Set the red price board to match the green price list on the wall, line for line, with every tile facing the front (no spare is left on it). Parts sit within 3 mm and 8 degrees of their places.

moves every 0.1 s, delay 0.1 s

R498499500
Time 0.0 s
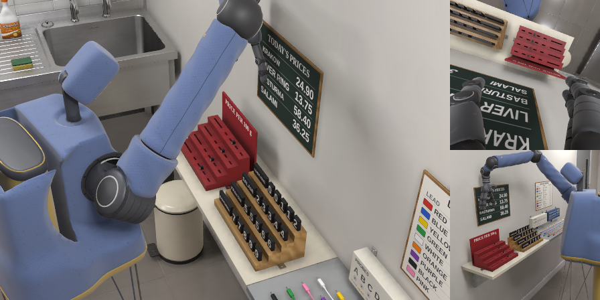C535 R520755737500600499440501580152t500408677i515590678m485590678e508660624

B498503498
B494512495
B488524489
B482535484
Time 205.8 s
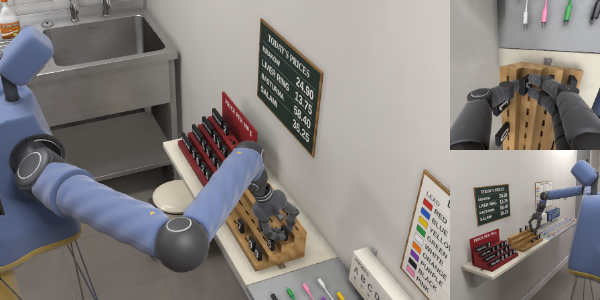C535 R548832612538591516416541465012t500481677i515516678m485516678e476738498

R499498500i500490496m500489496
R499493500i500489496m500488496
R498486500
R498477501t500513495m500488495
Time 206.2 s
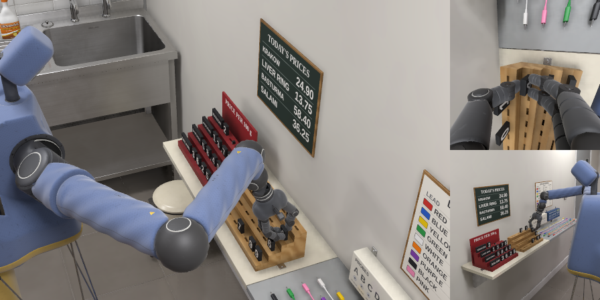C535 R548830611538591516416541464010t500483676i515516678m485516678e476738498

R497470502
R494462509e500486505
R490458518e504477513
R486465533
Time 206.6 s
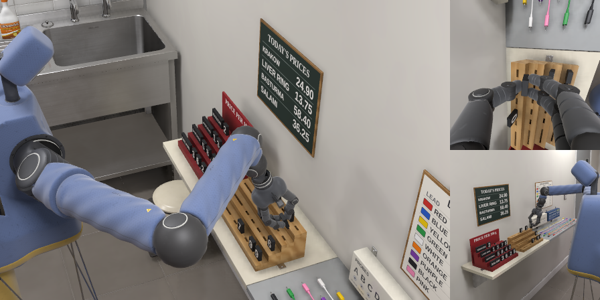C535 R546816615538591516416542465007t500485675i515515678m485514678e476731500

R483477545
R482487551e522475541
R482493552499500501500e522475544
R481495552e521477545
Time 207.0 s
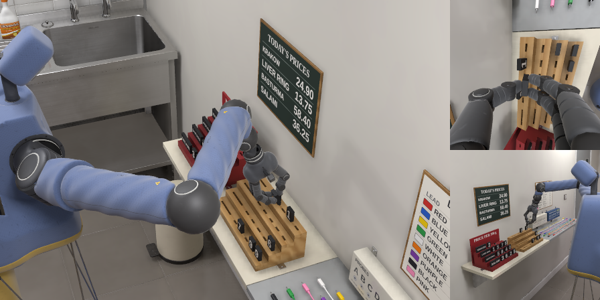C535 R539810635538591515416541464007t500485675i515515678m485514678e485719517

R481495552500500501500t500510496i500489495e519480545
R481495551500500502500e518482546
R481496551e517485549
R481496552500499502500e515485549
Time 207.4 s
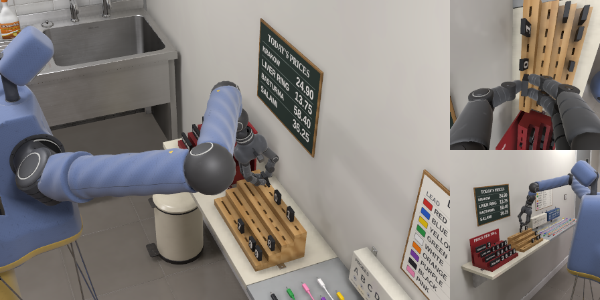C535 R531809656536592514415539464007t500485675i515515677m485514678e492710538

R481496552e512485550
R481495552500500501500
R481495552499500502500
R481495552e507488553
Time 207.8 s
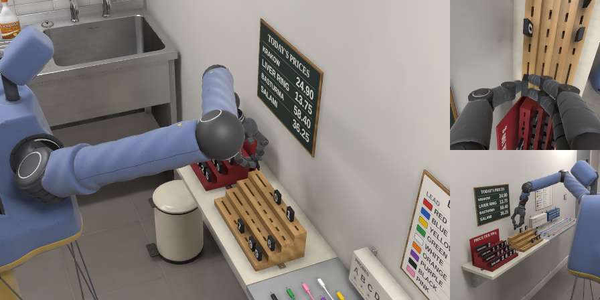C535 R524807678534593513414536464007t500485675i515515677m485514678e497703562

R481496552500500502500e498477554
R481495552500500502500e495477553
R481494551e497487552
R481496552500499501500e499495550
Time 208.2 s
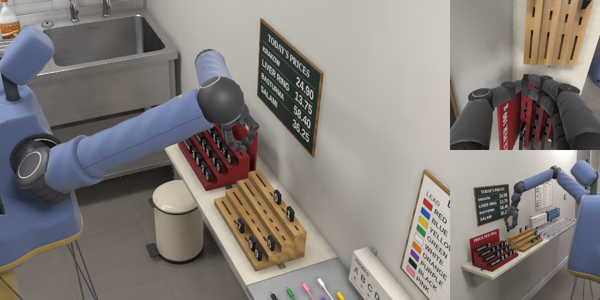C535 R516806700532594512413534464007t500485675i515515677m485514678e496694586

R482497552500499501500e499498550
R483496551500500501500e497499550
R482496551500500501500e496501550
R481500552e495504550
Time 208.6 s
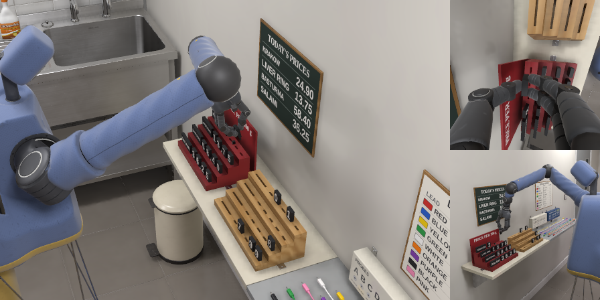C535 R509805722530595512413532463007t500485675i515515677m485514678e494692608

R481506549e495507549
R485518539e499513541
R490526527e503518530
R495526513e506519517
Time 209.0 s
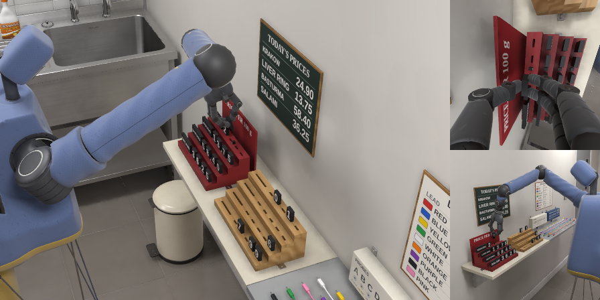C535 R503813739530595511413532463007t500485675i515515677m485514678e492696626

R498519503e506514506
R498509499
R498502500
hold
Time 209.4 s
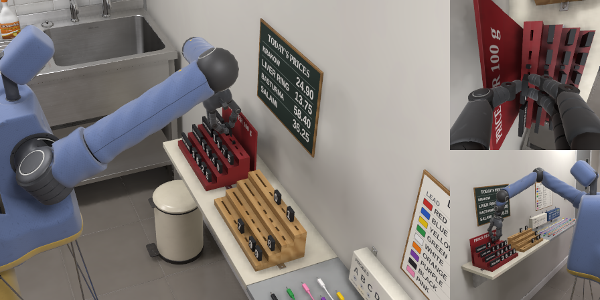C535 R503818739530595512413532463007t500485675i515515677m485514678e493699628

hold
R499502500500500501500
R500505499
R500507499500499501500
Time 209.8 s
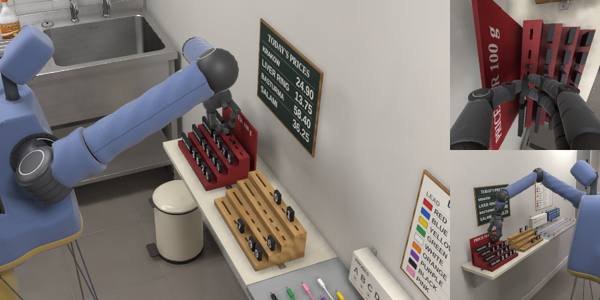C535 R503819739529595512413531463007t500485675i515515677m485514678e494700628

R499506500
R499505500
R499505500t500509497i500488495m500488495
R498505500
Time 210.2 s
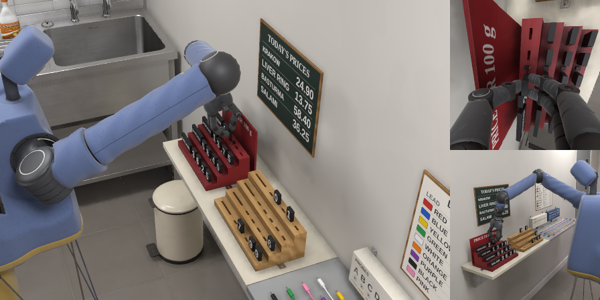C535 R503822739528595512413531462007t500485675i515515677m485514678e495702628

R498504500
hold
R499500501
hold
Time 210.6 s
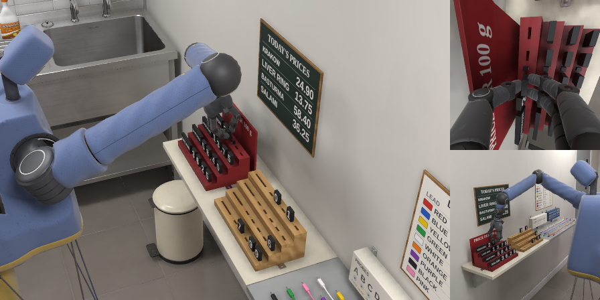C535 R503824739528595512413531462007t500484676i515514677m485514678e496703628

hold
R500498501500500498500i500490496m500489496
R503498502501500496500t500508497i500491496m500491496
R504499503502500495500t500507498i500492497
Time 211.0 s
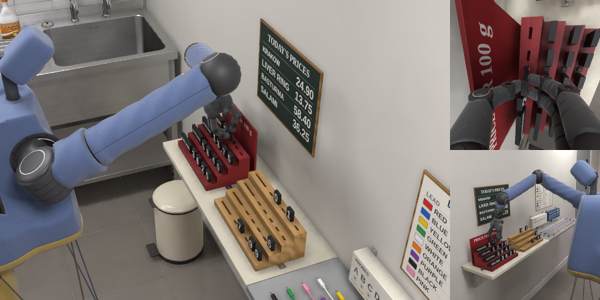C535 R504824740531594513414533462008t500484676i515514677m485514678e495703628

R504501503502500495500t500506498i500493497m500492497
R502502502502500495500i500494498m500494498
R500504501502500495500i500495498
R498505500502500494500m500495499
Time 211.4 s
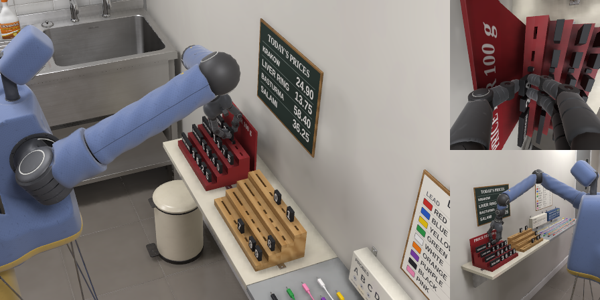C535 R505825740536592516416540463009t500482677i515514677m485513677e495703629

R498505500503500494500
hold
hold
Rt500507497i500496499
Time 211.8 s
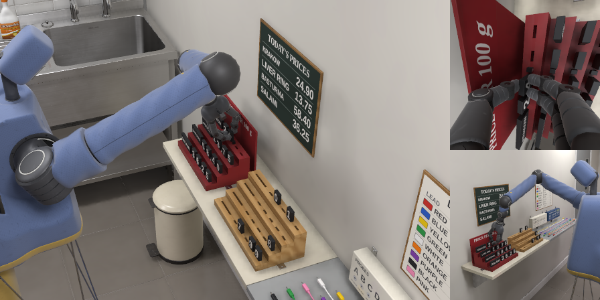C535 R505826740541590518418544464010t500482677i515514677m485514677e495703629

R499499501m500495498
Rt500506498i500497500m500496499
Rt500502499i500499500m500499500
Rt500499500i500501500m500501500
Rt500498500i500502500m500502500
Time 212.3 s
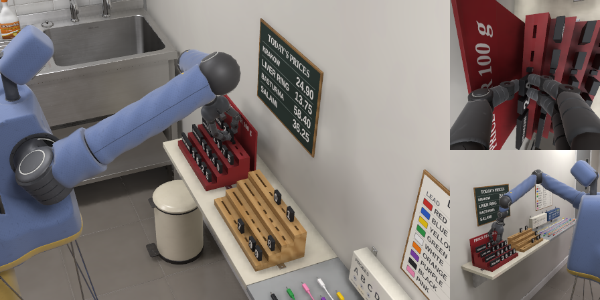C535 R505826740541590518418544464011t500481677i515515677m485515678e495703629

Rt500497500i500503500m500503500
R499499500500500499500t500496500i500504500m500504500
Rm500504500
Rt500498499m500504500
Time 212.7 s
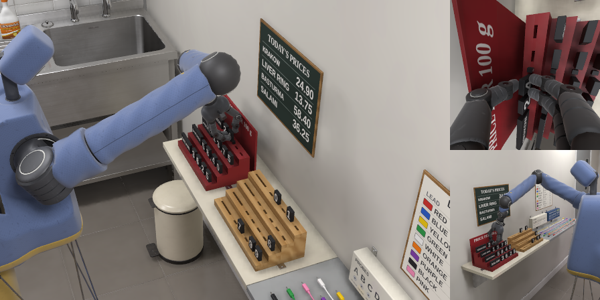C535 R505826740541589518418545464019t500477678i515518677m485518678e495703629

R498498501t500500499i500502500
R498492501i500502501e497495500
R498484500t500501500
R497471497
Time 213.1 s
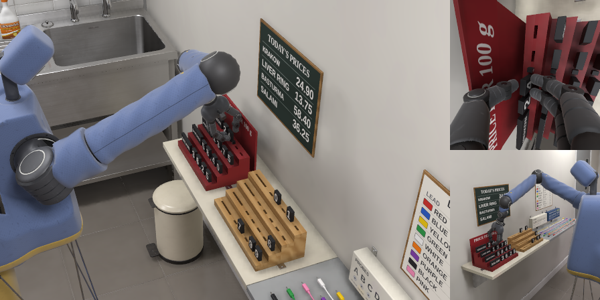C535 R505824740542589518418545464022t500476677i515521677m485521678e494700629

R498463491
R501467475
R504479458e504489457
R506493448e507495450
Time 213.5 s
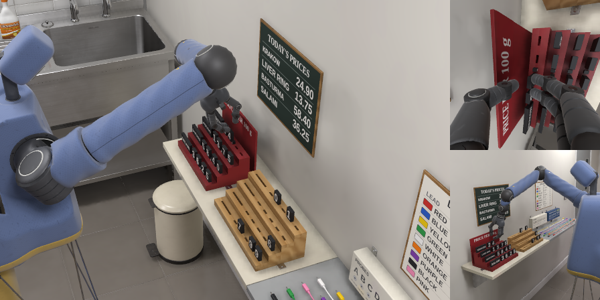C535 R505812733542589518418545464022t500477677i515521678m485521678e493693616

R506502446499501501500e509502450
R506507446e509507450
R506507447e508508448
R506508447499500501500e506509446
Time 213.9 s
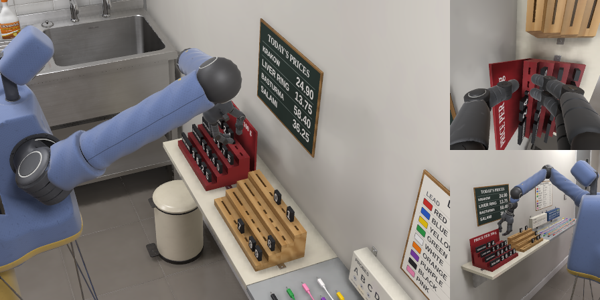C535 R509813710541589518418545465022t500477677i515521678m485521678e496694594

R506507446e504511445
R506507445e502512444
R506507446499501501500e500514443
R506507447e498516443
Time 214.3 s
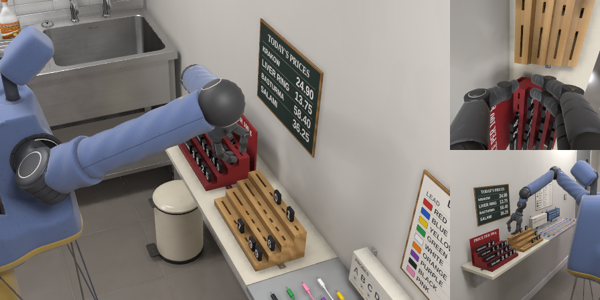C535 R512816686540590517418544465022t500477677i515521678m485521678e497698570

R506508447499500501500e496518441
R506507446499500501500e493519440
R506507446e490521440
R506507446e486523440
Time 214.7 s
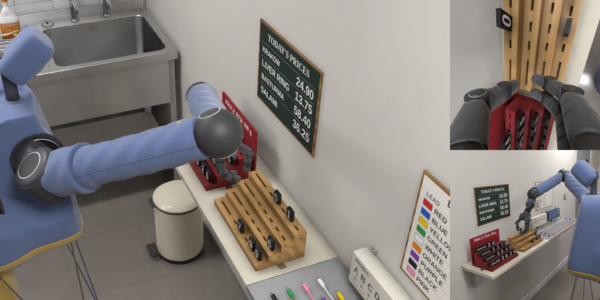C535 R515820663539590517417543465022t500477677i515521678m485521678e493706545

R506507446499500501500
R506507447
R506507447e478530441
R506508447499501500500e475531443
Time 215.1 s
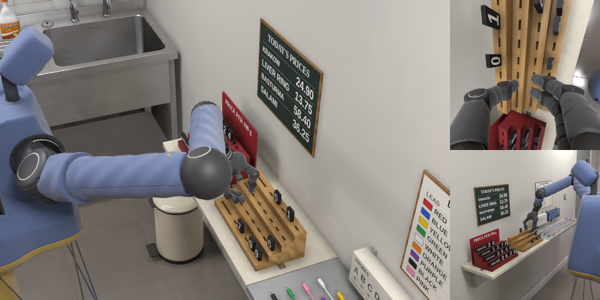C535 R519823640538591517416542464022t500477677i515521678m485521678e485717519

R506510447e473535445
R506516451e474539450
R506521458
R504522474e487534475
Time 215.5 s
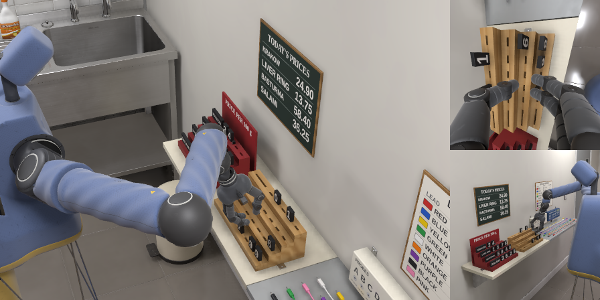C535 R522829619538591516416541465022t500477677i515521678m485521678e475732498

R502520489e496526488
R500511498e500517496
R500503500
hold
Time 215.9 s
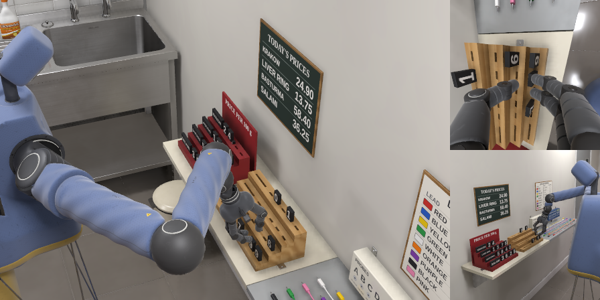C535 R523836614538591516416541464022t500477677i515521678m485521678e474738496

hold
R498498501
hold
R499501501
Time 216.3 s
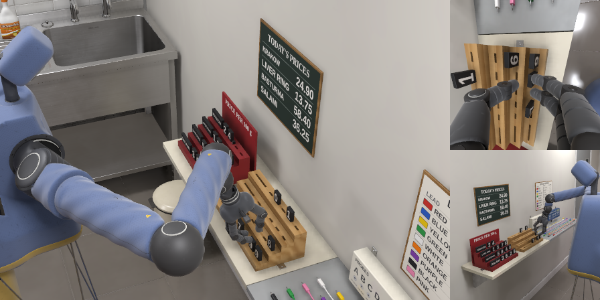C535 R523836613538591516416541465022t500477677i515521678m485521678e474738496

R498507501
R498512501
R499516501
R499516500e501515498
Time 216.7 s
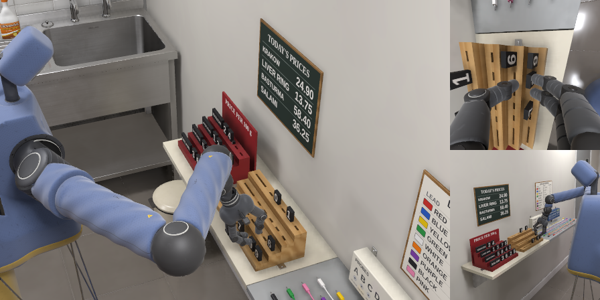C535 R523841614538591516416541465022t500477677i515521678m485521678e475740496

R499514500e500517496
R498509500e499514496
R498503500
hold
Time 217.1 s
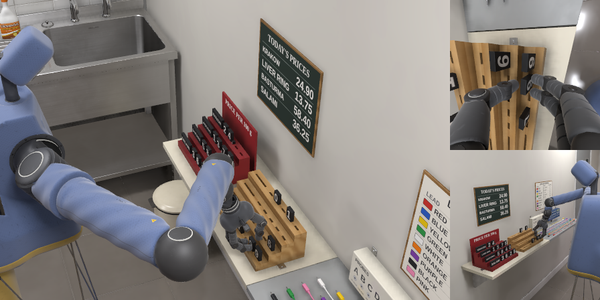C535 R523846614538591516416541465022t500477677i515521678m485521678e476744496

hold
hold
hold
Rt500506499i500495500m500496500
hold
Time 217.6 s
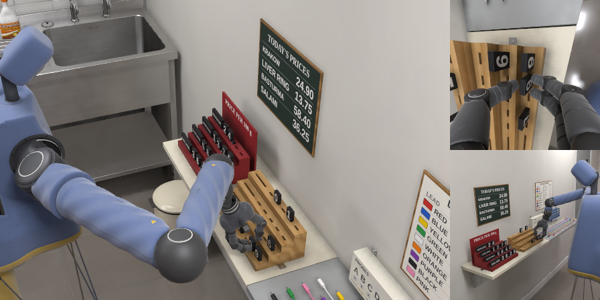C535 R523846614538591516416541465020t500478677i515520678m485521678e476745496

Rt500505500i500495500
Rt500504500i500495500m500496500
Rt500499500i500501500m500499500
Rt500505498i500496498m500497499
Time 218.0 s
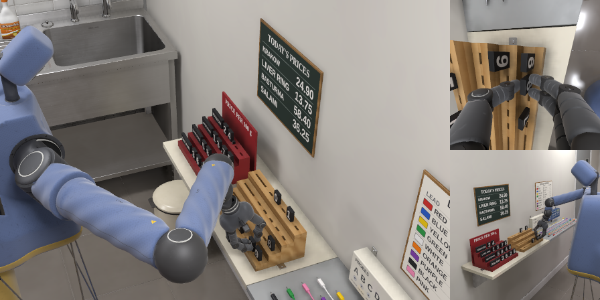C535 R523846614538591516416541465013t500481677i515517679m485518678e476745496

Rt500510495i500492496m500493497
Rt500515494i500489496m500490496
R499495501
R499489501t500512495i500489496
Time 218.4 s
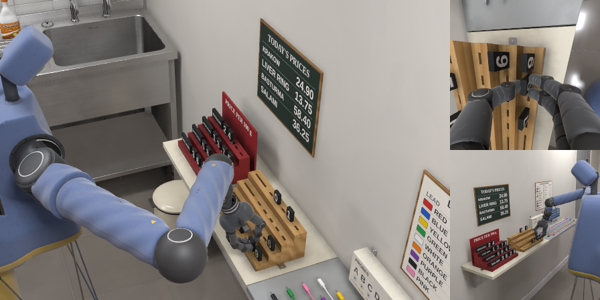C535 R523846614538591516416541465009t500484675i515517678m485517677e476744496

R498481501
R497473501
R497464506t500510496i500489496m500490496
R495457514e503479509
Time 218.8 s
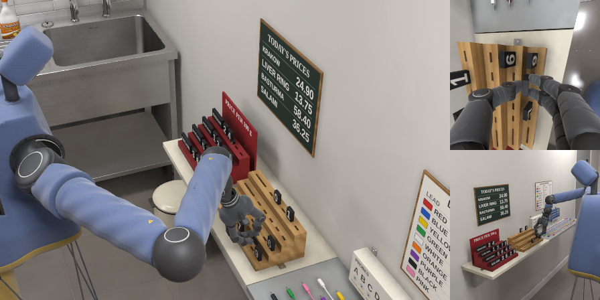C535 R523836614538591516416541465007t500486675i515515677m485516677e475742495

R493459528
R492467542499500500500
R492478551
R493485554499500501500e527467552
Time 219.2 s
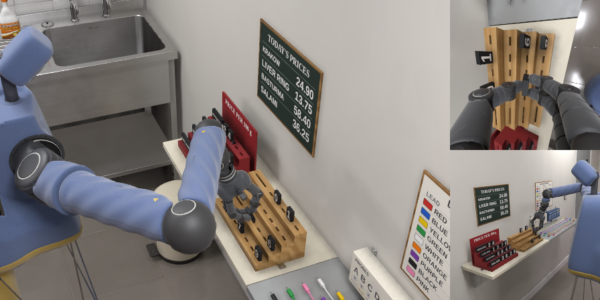C535 R520822630538591515416541464007t500486675i515515677m485516677e484727511

R493488554499500502500
R492487554
R491488555500499502500e520480554
R492488555500499502500e516480554
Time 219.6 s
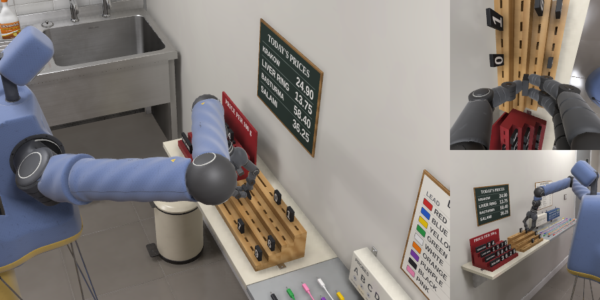C535 R517818653536592514415539464007t500486675i515515677m485516677e494715536

R493488555500500502500e514482555
R493489555500500502500e511482555
R492489555e502470557
R492489554500500501500e499472556
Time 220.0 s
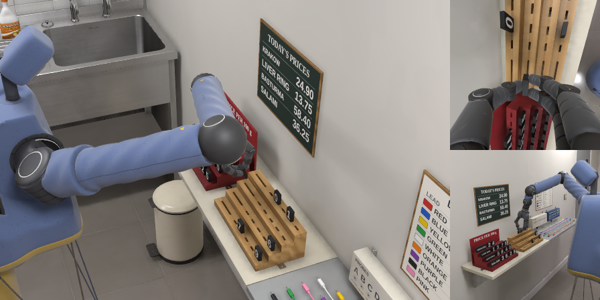C535 R515814676533593513414536464007t500486675i515515677m485516677e498703562

R492488554499500502500e501483554
R492488554e503492552
R493488554500499501500e501493551
R493489554500499501500e499495550
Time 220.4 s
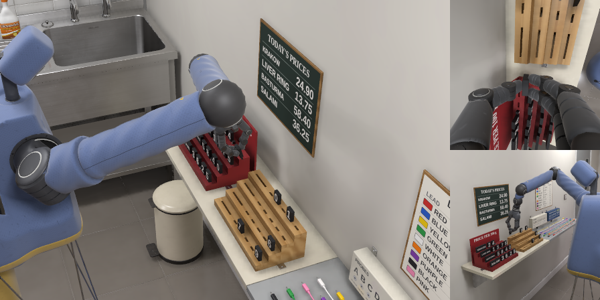C535 R512810699531594512413533463007t500486675i515515677m485516677e497696586

R492491555500500501500e498498551
R492495555500500501500e498501552
R493505548e499505546
R494518537
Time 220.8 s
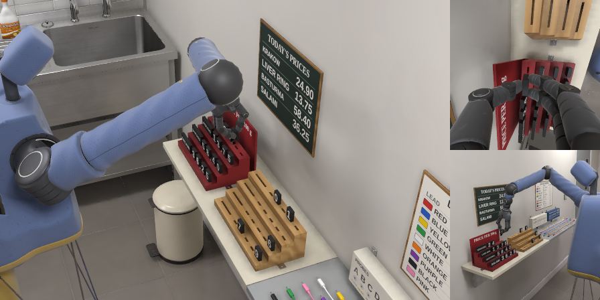C535 R509809721529595511413531463007t500486675i515515677m485516677e496695608

R496525522
R498523509
R499514501
hold
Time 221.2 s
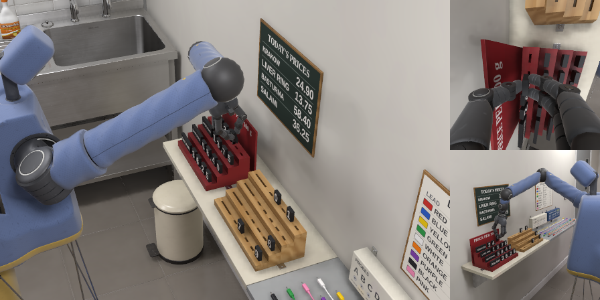C535 R508818727529595511413531463007t500486675i515515677m485516677e497701615

R498499500
hold
Rt500509497m500490496
R500501500500501501500
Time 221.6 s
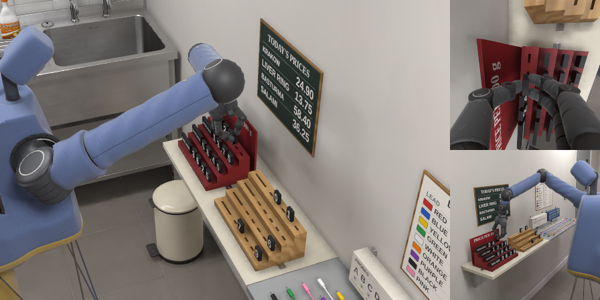C535 R508818727529595511413532463007t500486675i515515677m485516677e498701615

R501503499500502501500
R500505499500502501500
R499506500
R499506501
